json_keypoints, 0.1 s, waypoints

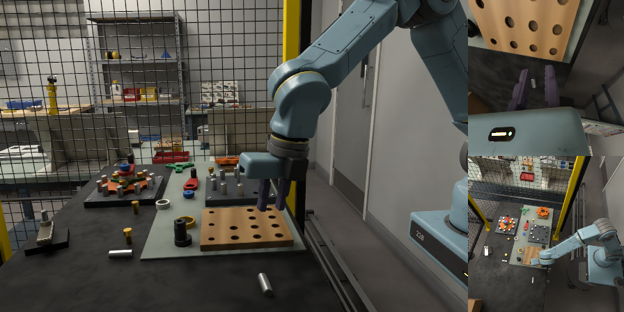R 584 151 79, 16 -4 -99, -94 -32 -13, 24. Base. Camera 685 692 318, -5 -96 -27, -100 6 -3
{"arm": {"points": [565.3, 155.9, 197.9, 604.8, 157.9, 82.5, 563.1, 143.5, 76.5]}, "base": [0.0, 0.0, 0.000]}

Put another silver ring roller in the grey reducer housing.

{"arm": {"points": [580.0, 172.1, 190.7, 614.5, 187.5, 74.2, 568.0, 175.0, 68.9]}, "base": [0.0, -0.4, 0.000]}
